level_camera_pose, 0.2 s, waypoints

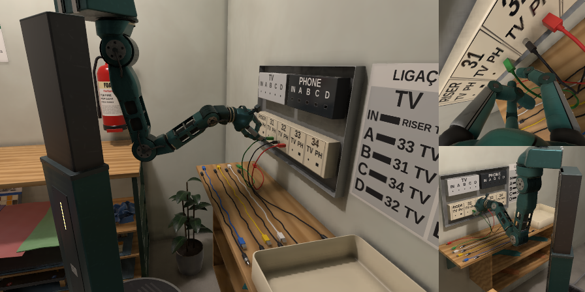R 176 273 1005, 75 64 18, -55 75 -37, 27, tips 0 30 107, 15 9 153, -15 9 153. Base. Camera 493, 0 30 95, 100 -1 0
R544568501575564518445575463027t500500500i500500500m500500500 B500500500

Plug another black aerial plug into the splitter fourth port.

R541561496581553524451585479028t500500499i502501501m499500500
